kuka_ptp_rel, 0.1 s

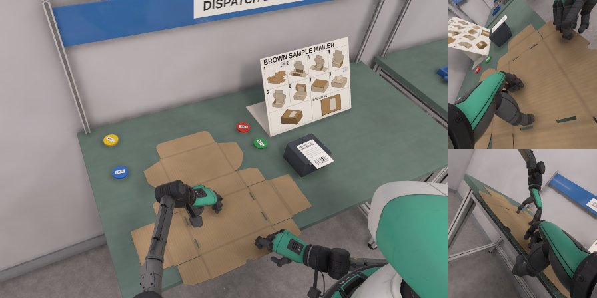R joints -15 40 -43 129 -34 -34 55, 326 -32 875, 44 23 -87, 77 40 50, 25, tips 16 19 106, 16 75 108, 6 44 74, -10 40 66, -21 39 59. L joints 60 30 -69 71 94 -63 -59, 517 59 897, 0 0 -100, -4 100 0, 69, tips 15 -4 124, 21 -89 125, 5 -88 125, -12 -90 122, -26 -88 109. Torso joints 341. Base. Camera 53 371 1834, 53 -41 -74, -55 -83 7

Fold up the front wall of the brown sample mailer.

R: PTP_REL {A1 -0.06, A2 0.02, A3 0.01, A4 0.07, A5 -0.05, A6 -0.02, A7 0.01}
R: GRIP(24.9)
L: PTP_REL {A1 0.00, A2 0.08, A3 0.00, A4 0.15, A5 -0.03, A6 0.01, A7 0.09}
L: GRIP(70.2)
L: SET_middle({middle_x -0.7, middle_y -1.3, middle_z 0.2})
